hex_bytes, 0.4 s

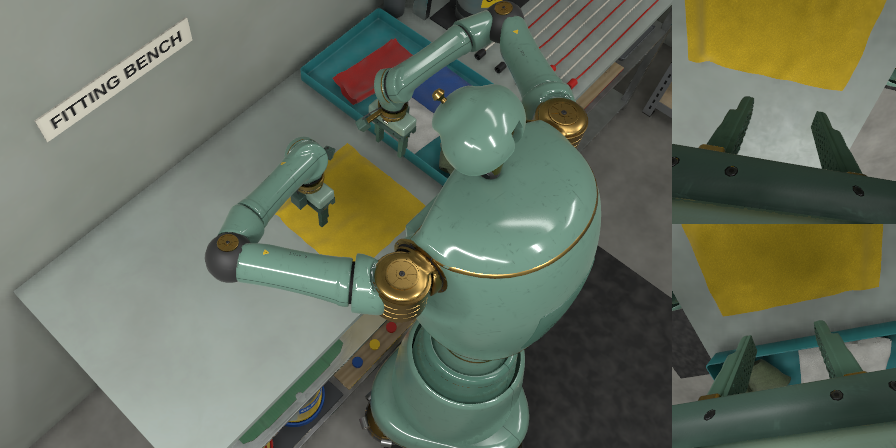R 143 1412 1027, 3 100 -4, -72 5 69, 60. L -46 1411 832, 4 100 -4, 72 -5 -69, 60. Base. Camera 2330, 1 87 49, 100 -1 0

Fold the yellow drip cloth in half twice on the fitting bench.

80780285A8008008007457FA809851815803801745800800800
